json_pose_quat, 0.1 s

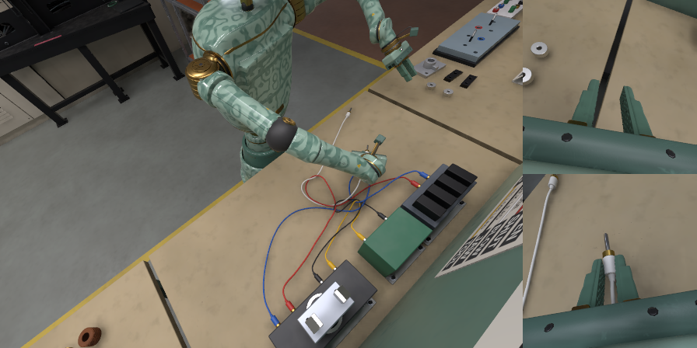R 551 -1 841, -23 74 -63, 95 30 1, 14. L 546 352 951, 76 -10 -64, -13 -99 0, 28. Base. Camera 666 -606 1596, -45 35 -82, 78 60 -17
{"right": {"position": [0.551, -0.001, 0.841], "rotation": [0.343, -0.530, -0.731, -0.259], "gripper": 0.014}, "left": {"position": [0.546, 0.352, 0.951], "rotation": [0.028, 0.903, -0.060, 0.424], "gripper": 0.028}, "base": [0.000, 0.000, 0.000]}

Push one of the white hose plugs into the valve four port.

{"right": {"position": [0.555, -0.006, 0.866], "rotation": [0.327, -0.578, -0.693, -0.281], "gripper": 0.000}, "left": {"position": [0.546, 0.351, 0.951]}}
